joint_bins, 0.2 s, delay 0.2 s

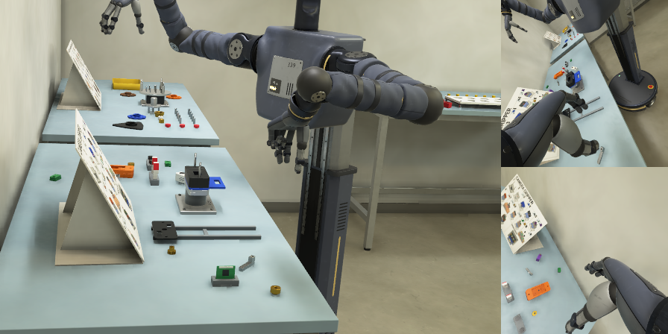R joints 9 87 42 111 93 -104 20, 377 -456 1293, 0 0 -100, 100 0 0, 96, tips 15 -12 123, 21 106 124, 4 106 125, -13 107 122, -28 104 102. L joints 77 71 -68 87 123 -100 -88, 448 374 1088, 0 0 -100, 34 94 0, 63, tips 15 -8 125, 24 -86 125, 7 -86 126, -10 -40 66, -21 -39 59. Torso joints 754. Base. Camera 1549 1443 1490, -65 -71 -27, -75 66 8

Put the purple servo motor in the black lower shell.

129 127 129 128 128 126 128 255 128 128 128 128 128 128 128 128 128 128 128 128 128 128 128 128 128 128 129 128 128 128 167 128 128 128 128 128 128 128 128 128 128 128 128 128 128 128 128 129 128 130
